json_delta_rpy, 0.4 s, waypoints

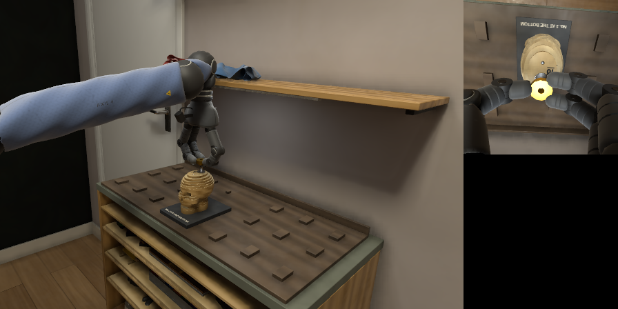R 915 -445 155, 2 0 -100, 26 97 0, 17, tips 0 -23 159, 15 17 160, -15 17 160. Base. Camera 193 -950 441, 84 47 -28, 50 -86 4

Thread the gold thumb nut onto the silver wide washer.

{"arm": {"position": {"x": 0.3, "y": -0.4, "z": -8.9}, "rotation": {"roll": 0.0, "pitch": -0.1, "yaw": 0.0}, "grip": 0.02, "thumb": {"thumb_x": 0.0, "thumb_y": 5.2, "thumb_z": -2.5}, "index": {"index_x": 0.0, "index_y": -3.1, "index_z": -1.1}, "middle": {"middle_x": 0.0, "middle_y": -5.4, "middle_z": -2.8}}, "base": {"forward": -0.2, "left": 0.0, "turn_left": 0.0}}
